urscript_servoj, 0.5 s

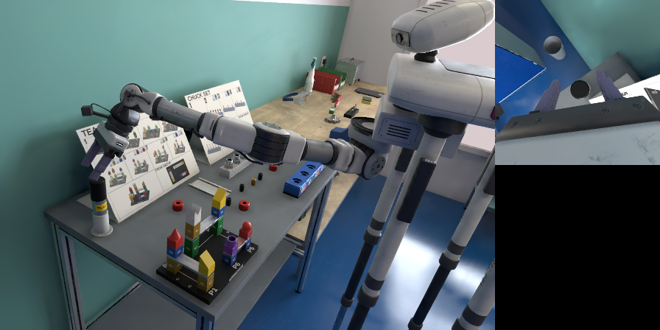R joints -53 103 94 55 107 76 119, 912 384 1095, 33 47 -82, 83 -55 2, 68. Torso joints 678. Base. Camera 292 1009 1579, 26 -85 -47, -93 -35 12
servoj([-0.9216, 1.8062, 1.6340, 0.9545, 1.8605, 1.3282, 2.0738])
rq_move(98)
set_torso([0.678])
set_base([0.000, 0.000, 0.0000])

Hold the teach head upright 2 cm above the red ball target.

servoj([-0.9584, 1.7323, 1.6890, 1.0454, 1.9171, 1.2572, 1.9817])
